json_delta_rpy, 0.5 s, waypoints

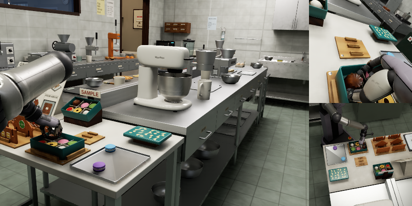R 595 -105 39, 33 7 -94, 22 -97 0, 21, tips 13 15 104, 13 62 105, 5 36 56, -8 35 50. Base. Camera -407 -485 441, 97 -2 -25, -1 -100 4

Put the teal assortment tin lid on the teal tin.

{"arm": {"position": {"x": 0.4, "y": 0.3, "z": 39.2}, "grip": 0.28, "thumb": {"thumb_x": 0.1, "thumb_y": -0.3, "thumb_z": 0.0}, "index": {"index_x": 0.0, "index_y": 1.5, "index_z": 0.0}, "middle": {"middle_x": 0.0, "middle_y": -0.1, "middle_z": 5.7}, "ring": {"ring_x": 0.0, "ring_y": -1.1, "ring_z": 5.1}}, "base": {"forward": -0.1, "left": 0.0, "turn_left": 0.0}}
